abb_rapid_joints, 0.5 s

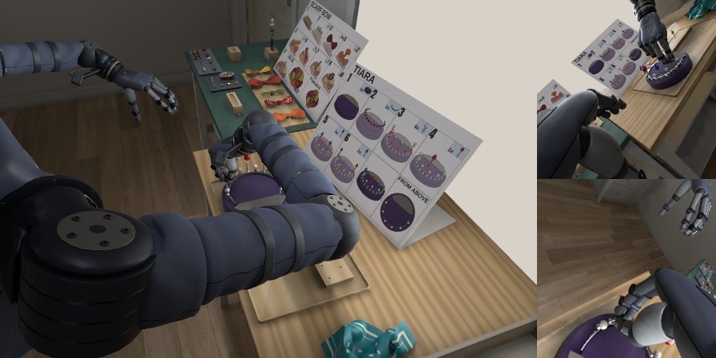R joints 65 16 -81 79 85 -52 -36, 525 74 89, 6 3 -100, 1 100 3, 2, tips 16 38 124, 24 54 125, 6 56 125, -10 43 56, -22 42 51. L joints 58 69 -72 75 142 -57 -86, 547 365 146, 15 -31 -94, -41 84 -35, 96, tips 15 12 123, 21 -106 124, 4 -106 125, -13 -107 122, -28 -104 102. Torso joints 772. Base. Camera 7 -477 738, 59 47 -66, 63 -78 1
T_ROB_R: MoveAbsJ [65.3,16.5,-81.2,79.2,85.2,-51.9,-36.0], vmax, fine, tool0;
T_ROB_R: g_MoveTo 1.7;
T_ROB_R: Set_thumb [15.7,38.3,124.2];
T_ROB_R: Set_index [23.7,53.7,125.1];
T_ROB_R: Set_middle [5.8,56.1,125.3];
T_ROB_R: Set_ring [-10.0,43.0,56.0];
T_ROB_R: Set_little [-21.6,42.2,51.0];
T_ROB_L: MoveAbsJ [58.2,69.0,-71.8,74.7,142.3,-56.9,-85.7], vmax, fine, tool0;
T_ROB_L: g_MoveTo 96.0;
T_ROB_L: Set_thumb [15.0,12.0,123.1];
T_ROB_L: Set_index [21.1,-105.7,124.2];
T_ROB_L: Set_middle [4.0,-106.2,125.3];
T_ROB_L: Set_ring [-12.6,-106.9,121.5];
T_ROB_L: Set_little [-28.2,-104.4,102.2];
Set_torso [771.7];
Set_base [0.0,0.0,0.0];

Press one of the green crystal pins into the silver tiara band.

T_ROB_R: MoveAbsJ [65.0,16.2,-81.3,78.8,85.1,-51.8,-36.3], vmax, fine, tool0;
T_ROB_R: g_MoveTo 3.0;
T_ROB_R: Set_thumb [15.5,39.5,123.2];
T_ROB_R: Set_index [23.6,56.3,124.9];
T_ROB_R: Set_middle [5.7,57.5,125.0];
T_ROB_R: Set_ring [-10.0,40.0,66.0];
T_ROB_R: Set_little [-20.6,39.2,59.0];
T_ROB_L: MoveAbsJ [58.2,69.1,-71.8,74.8,142.3,-56.9,-85.7], vmax, fine, tool0;
T_ROB_L: Set_thumb [15.0,11.9,123.1];
